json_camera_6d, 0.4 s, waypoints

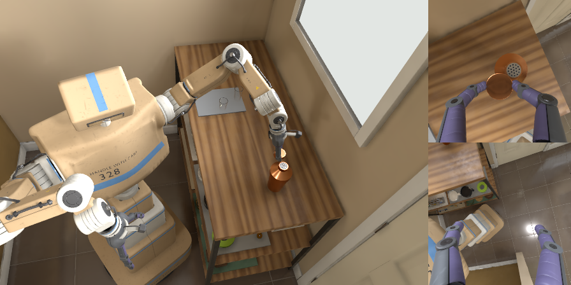R -232 289 967, 22 49 84, -9 87 -48, 126, tips 0 -74 146, 0 74 147. L 270 43 1340, 21 62 76, -19 78 -59, 40, tips 0 28 145, 0 -28 146. Base. Camera 2182, 7 -59 -81
{"right": {"position": [-0.232, 0.289, 0.967], "rotation": [0.971, -0.031, -0.236, -0.090, 0.871, -0.483], "gripper": 0.126, "thumb": [0.000, -0.074, 0.146], "index": [0.000, 0.074, 0.147]}, "left": {"position": [0.270, 0.043, 1.340], "rotation": [0.959, 0.021, -0.281, -0.190, 0.784, -0.591], "gripper": 0.040, "thumb": [0.000, 0.028, 0.145], "index": [0.000, -0.028, 0.146]}, "base": [0.000, 0.000, 0.000]}

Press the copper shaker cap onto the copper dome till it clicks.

{"right": {"position": [-0.232, 0.288, 0.967], "rotation": [0.971, -0.031, -0.237, -0.090, 0.871, -0.484], "gripper": 0.126, "thumb": [0.000, -0.074, 0.146], "index": [0.000, 0.074, 0.147]}, "left": {"position": [0.280, 0.059, 1.329], "rotation": [0.959, 0.021, -0.281, -0.190, 0.784, -0.591], "gripper": 0.025, "thumb": [0.000, 0.004, 0.136], "index": [0.000, 0.008, 0.131]}, "base": [0.000, 0.000, 0.000]}
